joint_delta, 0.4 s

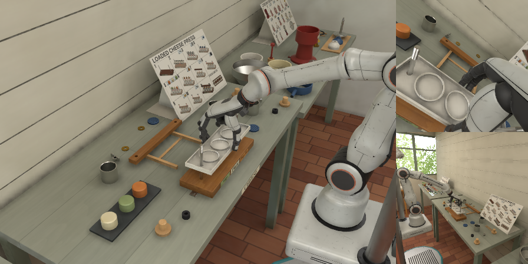R joints 12 -17 134 3 32 -24, 500 -54 943, -1 1 -100, 100 -7 -1, 94, tips 22 9 177, 34 125 179, 9 124 178, -14 61 79, -31 59 72. Torso joints 419. Camera 95 1032 1772, 34 -75 -56, -91 -41 0

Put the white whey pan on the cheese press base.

R501535540564412478485t501526498i499490500m500484498r500500500l501500501
